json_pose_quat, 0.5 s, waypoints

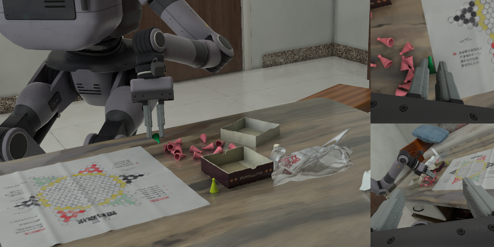R 381 -57 221, 14 99 -7, 93 -16 -34, 94. L 370 413 57, 36 16 -92, 39 -92 0, 16. Camera 1581 942 522, -89 -33 -32, -33 94 -6
{"right": {"position": [0.381, -0.057, 0.221], "rotation": [0.529, -0.627, -0.377, -0.430], "gripper": 0.094}, "left": {"position": [0.370, 0.413, 0.057], "rotation": [0.042, -0.960, -0.194, -0.197], "gripper": 0.016}}

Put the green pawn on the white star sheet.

{"left": {"position": [0.380, 0.408, 0.067], "rotation": [0.041, -0.961, -0.192, -0.196], "gripper": 0.015}}
